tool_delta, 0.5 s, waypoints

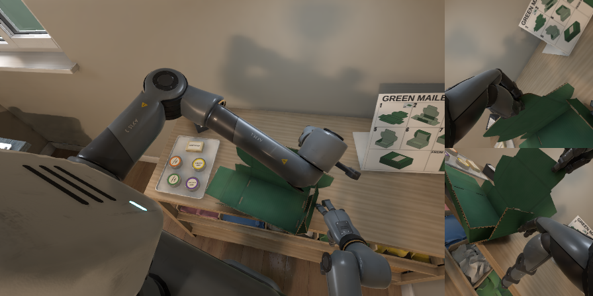R 221 791 214, 4 97 26, -10 -25 96, 96, tips 17 -13 122, 29 106 123, 6 107 125, -13 40 67. L 160 600 366, -24 97 11, -45 -1 -89, 0, tips 16 -39 123, 24 -52 124, 6 -52 124, -13 -42 57. Base. Camera 1649, -12 82 56, 99 15 0

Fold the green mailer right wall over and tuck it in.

R517492494485496514474t500518502i498483501m500482500r500500500 L501500502500500500500t507464480i498521489m500518489r500501500 B500500500
